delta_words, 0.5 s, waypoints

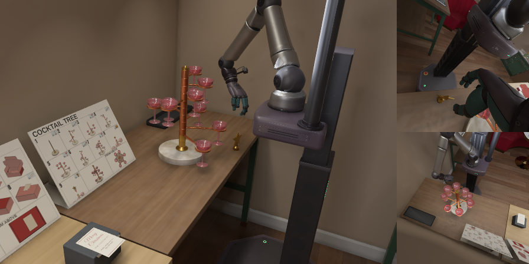R 227 570 1569, 0 100 -1, 52 -1 -85, 51, tips 15 14 125, 24 79 126, 7 80 125, -10 40 66, -22 39 59. Base. Camera 775, 2 41 91, 100 -6 0

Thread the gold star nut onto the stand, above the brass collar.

R right 6 down 91 near 14 ccw 17 open 1t500500500i500501500m500500500r500500500l500500500 B500500500
